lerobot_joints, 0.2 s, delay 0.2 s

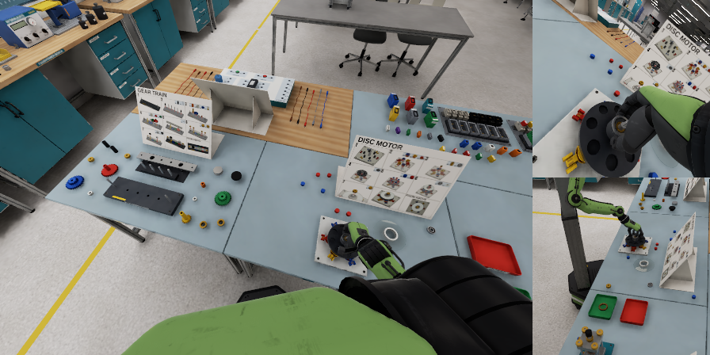R joints -32 32 102 -39 48, 299 -362 72, 0 0 -100, 92 -40 0, 34, tips 15 22 124, 24 71 125, 6 71 125, -10 42 56. Torso joints 914. Base. Head -10 56. Camera 119 -13 857, 55 -10 -83, -18 -98 0
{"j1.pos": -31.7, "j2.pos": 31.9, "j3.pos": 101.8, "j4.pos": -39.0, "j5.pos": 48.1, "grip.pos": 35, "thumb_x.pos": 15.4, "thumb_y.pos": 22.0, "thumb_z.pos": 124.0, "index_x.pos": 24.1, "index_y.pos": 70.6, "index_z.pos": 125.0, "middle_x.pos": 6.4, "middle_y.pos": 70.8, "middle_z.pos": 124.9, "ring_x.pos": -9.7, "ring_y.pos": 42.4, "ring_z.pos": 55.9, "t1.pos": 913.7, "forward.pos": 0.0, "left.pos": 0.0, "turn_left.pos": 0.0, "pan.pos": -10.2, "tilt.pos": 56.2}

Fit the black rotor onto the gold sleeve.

{"j1.pos": -31.6, "j2.pos": 31.8, "j3.pos": 101.5, "j4.pos": -38.9, "j5.pos": 48.1, "grip.pos": 42, "thumb_x.pos": 15.2, "thumb_y.pos": 18.1, "thumb_z.pos": 124.3, "index_x.pos": 24.4, "index_y.pos": 74.6, "index_z.pos": 125.2, "middle_x.pos": 6.5, "middle_y.pos": 74.9, "middle_z.pos": 125.3, "ring_x.pos": -9.7, "ring_y.pos": 42.4, "ring_z.pos": 55.8, "t1.pos": 913.6, "forward.pos": 0.0, "left.pos": 0.0, "turn_left.pos": 0.0, "pan.pos": -10.2, "tilt.pos": 56.2}
